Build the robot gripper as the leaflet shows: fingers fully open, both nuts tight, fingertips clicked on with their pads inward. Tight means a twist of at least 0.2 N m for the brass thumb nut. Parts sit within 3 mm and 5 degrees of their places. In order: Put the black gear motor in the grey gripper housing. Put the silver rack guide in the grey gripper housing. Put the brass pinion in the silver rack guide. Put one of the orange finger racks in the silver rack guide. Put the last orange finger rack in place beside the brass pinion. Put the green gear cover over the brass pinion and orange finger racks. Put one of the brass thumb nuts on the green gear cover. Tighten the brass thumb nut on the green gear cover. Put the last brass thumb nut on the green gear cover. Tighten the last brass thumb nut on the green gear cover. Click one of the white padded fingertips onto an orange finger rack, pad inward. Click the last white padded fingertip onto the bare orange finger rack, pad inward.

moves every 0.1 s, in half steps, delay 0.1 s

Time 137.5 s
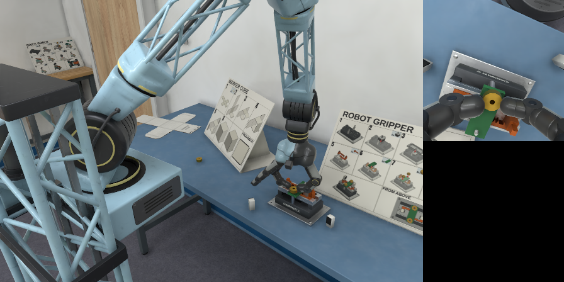C526 R554656475498600501417497556017t500477658i530617664m500518660r470615665e524487426

R502500502500608500500t500507497i500497502m500489495r500503498
R502500502498608500500t500508497i500496502m500488494
R502500502498606500500t500508496i500496503r500503497
R502502502500606500500t500509496i500496503m500487493
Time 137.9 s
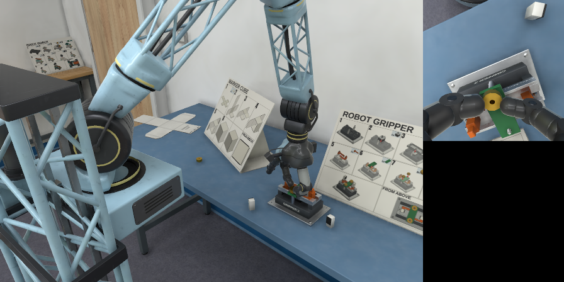C526 R554656475499600502481497598017t500477658i530613666m500518660r470614666e519483437

R502502500500606500500
R502502500500606500500t500510495i500497502m500485492r500502498
R502502500498606500500
R500502500498606500500t500511495i500498501m500484491r500504497
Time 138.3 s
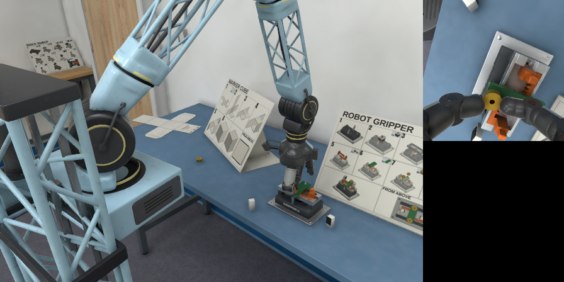C526 R555656475501600502555498583017t500477658i530609669m500518660r470610669e514482448

R500500500500606500500
R500500498500606498500t500511494i500497501m500482490r500504497
R500500498498606498500t500512494i500496502r500503498
R500500498498606500500i500496502m500481489
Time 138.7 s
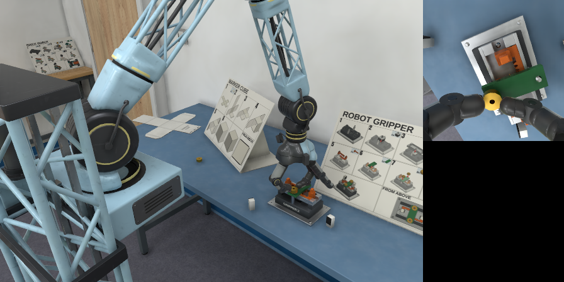C526 R555656475502600501598498521017t500477658i530607670m500518660r470610669e509481458

R500500498500606500500
R500500498500606500500t500513493i500497502m500479488r500500499
R500500500498606500500e474510552
R498500500498606500500t500514492i500497502m500478487r500499501
